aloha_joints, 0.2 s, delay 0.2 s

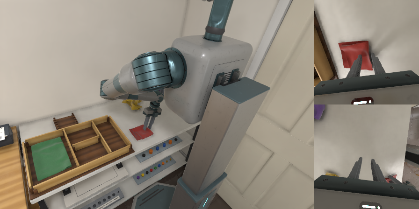R joints 57 43 -78 82 81 -81 -34, 571 -301 108, -22 13 -97, -91 33 25, 34. L joints 56 2 -109 89 56 -84 -82, 405 -41 14, 0 21 -98, -1 -98 -21, 35. Torso joints 929. Base. Camera -319 550 855, 62 -56 -56, -60 -79 12
[0.982, 0.034, -1.904, 1.557, 0.978, -1.474, -1.435, 0.27, 0.988, 0.756, -1.356, 1.426, 1.422, -1.421, -0.596, 0.26, 0.929, 0.000, 0.000, 0.000]

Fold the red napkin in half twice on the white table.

[0.990, 0.052, -1.903, 1.584, 0.981, -1.480, -1.430, 0.33, 0.987, 0.757, -1.355, 1.426, 1.422, -1.420, -0.597, 0.26, 0.929, 0.000, 0.000, 0.000]
